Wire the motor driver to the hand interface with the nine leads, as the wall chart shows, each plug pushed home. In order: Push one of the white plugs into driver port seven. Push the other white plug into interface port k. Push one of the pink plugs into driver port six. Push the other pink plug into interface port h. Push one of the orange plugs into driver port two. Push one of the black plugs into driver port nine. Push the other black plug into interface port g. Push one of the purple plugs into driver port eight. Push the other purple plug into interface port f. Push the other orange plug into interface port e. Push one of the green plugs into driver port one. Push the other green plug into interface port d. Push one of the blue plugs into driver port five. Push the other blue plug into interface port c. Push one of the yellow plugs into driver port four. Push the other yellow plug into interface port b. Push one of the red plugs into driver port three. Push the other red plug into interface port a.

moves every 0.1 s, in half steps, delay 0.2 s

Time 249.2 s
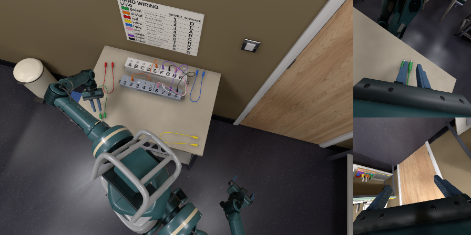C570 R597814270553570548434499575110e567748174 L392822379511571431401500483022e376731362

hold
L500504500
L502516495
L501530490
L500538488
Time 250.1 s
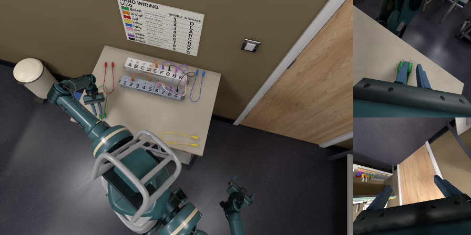C570 R597814270553570548434499575110e567748174 L392830376512571430401500483022e377735365

hold
L500508500
L501514502
L501516502
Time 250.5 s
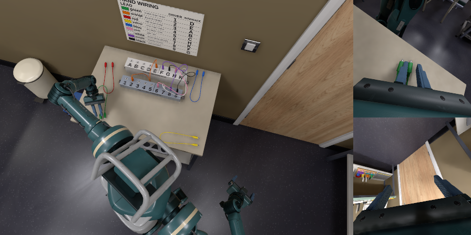C570 R597814270553570548434499575110e567748174 L392831376511571431401500483022e378735365

L500514500
L500510500
L500506500
hold
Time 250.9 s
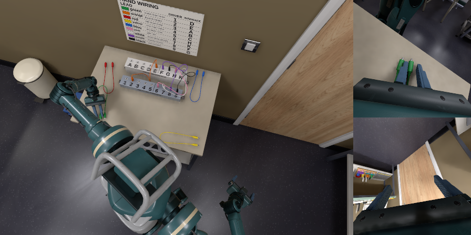C570 R597814270553570548434499575110e567748174 L392834376511571431401499483022e378737366

hold
L500500500500500500478
hold
hold
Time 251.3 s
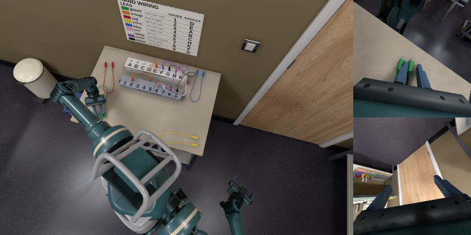C570 R597814270553570548434499575110e567748174 L392834376511571431401500483022e379738366

hold
hold
hold
L501470502503500501500
L500440504
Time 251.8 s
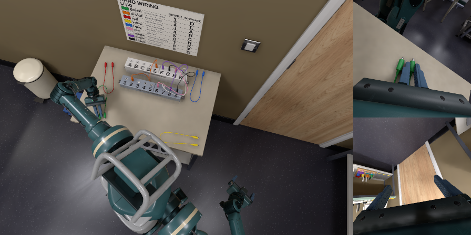C570 R597814270553570548434499575110e567748174 L392834376511571431401499483012e379738366

L498430508504500500500
L497432511504500500500e481464465
L496434518507502501500
L496436525510506501500
